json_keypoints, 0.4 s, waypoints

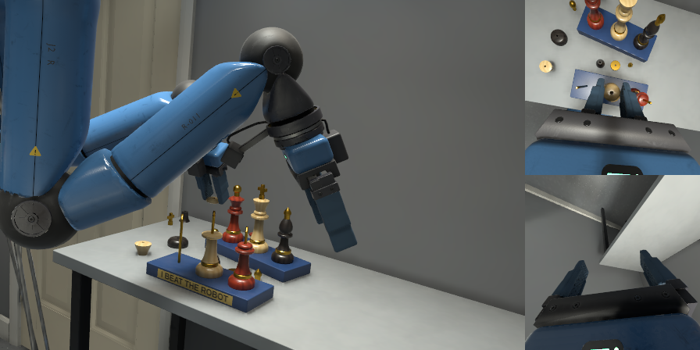R 375 -358 281, 41 -20 -89, 49 87 3, 94. L 473 100 201, 43 20 -88, 42 -91 0, 30. Base. Camera -95 -835 467, 58 79 -19, 81 -57 10
{"right": {"points": [325.7, -334.3, 387.6, 347.3, -408.0, 279.2, 403.1, -308.7, 282.8]}, "left": {"points": [421.9, 76.3, 306.8, 483.7, 77.1, 200.9, 462.7, 122.8, 201.0]}, "base": [0.0, 0.0, 0.000]}

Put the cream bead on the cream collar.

{"right": {"points": [325.8, -334.2, 387.6, 347.4, -407.9, 279.2, 403.2, -308.5, 282.8]}, "left": {"points": [417.4, 63.8, 298.9, 473.1, 77.9, 193.1, 464.9, 96.4, 193.1]}, "base": [0.1, -0.2, -0.001]}
